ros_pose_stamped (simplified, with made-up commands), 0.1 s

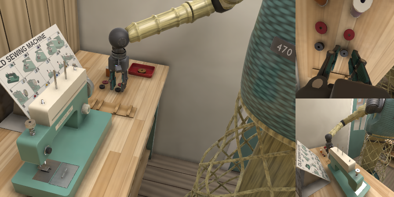R 245 -679 35, 0 1 -100, -77 64 0, 38. Base. Camera 634 264 694, -41 -70 -58, -89 45 9
pose: {position: {x: 0.2448, y: -0.6788, z: 0.0350}, orientation: {x: -0.425, y: 0.905, z: 0.003, w: 0.001}}
gripper: {position: 0.0379}
base: {forward: 0.0000, left: 0.0000, turn_left: 0.000}

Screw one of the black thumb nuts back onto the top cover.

pose: {position: {x: 0.2447, y: -0.6793, z: 0.0325}, orientation: {x: -0.425, y: 0.905, z: 0.003, w: 0.001}}
base: {forward: 0.0001, left: 0.0000, turn_left: 0.000}
